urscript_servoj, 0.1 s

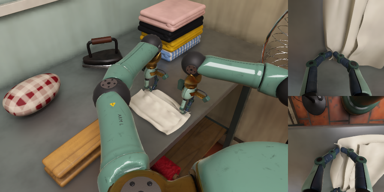R joints 101 13 -89 81 89 -91 -68, 460 21 10, 0 0 -100, -72 69 0, 0, tips 0 2 96, 0 13 96. L joints 99 20 -86 50 86 -92 -14, 565 131 10, 0 0 -100, -72 69 0, 1, tips 0 0 96, 0 -12 96. Torso joints 200. Camera -78 164 531, 76 -1 -65, -2 -100 -1
servoj([1.7589, 0.2214, -1.5591, 1.4103, 1.5594, -1.5807, -1.1891]) # right
rq_move(254) # right
set_thumb([0.000, 0.002, 0.096]) # right
set_index([0.000, 0.013, 0.096]) # right
servoj([1.7362, 0.3418, -1.4950, 0.8681, 1.5089, -1.5993, -0.2378]) # left
rq_move(252) # left
set_thumb([0.000, 0.000, 0.096]) # left
set_index([0.000, -0.012, 0.096]) # left
set_torso([0.200])

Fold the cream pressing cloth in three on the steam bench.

servoj([1.7553, 0.2212, -1.5618, 1.4115, 1.5581, -1.5787, -1.1885]) # right
rq_move(255) # right
set_thumb([0.000, 0.013, 0.088]) # right
set_index([0.000, -0.009, 0.086]) # right
servoj([1.7337, 0.3409, -1.4960, 0.8655, 1.5081, -1.5974, -0.2390]) # left
rq_move(255) # left
set_thumb([0.000, -0.012, 0.088]) # left
set_index([0.000, 0.009, 0.086]) # left
